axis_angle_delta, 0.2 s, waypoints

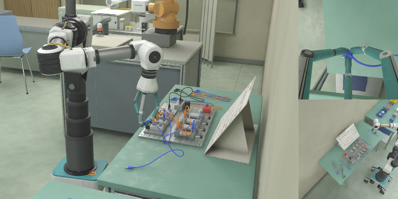R 470 -474 168, -9 1 -100, 82 -57 -8, 10, tips 0 -11 199, 10 6 199, -10 6 200. Base. Camera 731 -1800 787, -17 92 -36, 98 19 3

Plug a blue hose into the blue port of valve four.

position: 1.1 6.2 0.0; rotation: -0.44 -0.85 -0.29 5.2; gripper: 0.0; thumb: 0.0 0.2 0.0; index: -0.7 -0.3 -0.3; middle: 0.7 -0.2 -0.2
base: -0.1 0.0 0.0
